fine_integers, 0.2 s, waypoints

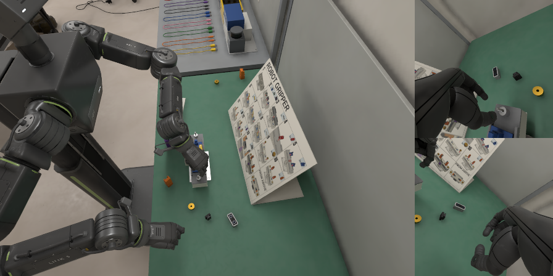R 359 -440 202, 0 0 -100, 100 1 0, 9, tips 15 24 91, 15 54 91, 5 37 62, -8 34 56, -18 33 50. L 445 -223 152, 0 0 -100, -71 70 0, 13, tips 12 -21 104, 13 -57 106, 5 -37 62, -8 -34 55, -18 -32 49. Base. Camera 501 -599 912, -1 56 -83, 99 -8 -7
35946,-44040,20211,-22104,-22322,-25,861,1500,2416,9067,1513,5404,9137,533,3670,6211,-798,3423,5552,-1813,3304,5003,44528,-22314,15209,-12106,28969,-34,1286,1232,-2148,10445,1287,-5728,10555,547,-3662,6165,-838,-3401,5500,-1793,-3235,4940,0,0,0

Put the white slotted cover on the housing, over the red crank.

35953,-44034,20219,-22114,-22332,-43,894,1506,2376,9066,1512,5386,9132,533,3643,6198,-798,3424,5564,-1778,3301,4946,45123,-21766,15841,-12105,28979,-7,1312,1251,-2194,10443,1287,-5659,10540,540,-3660,6253,-841,-3353,5526,-1759,-3242,4886,3,7,0
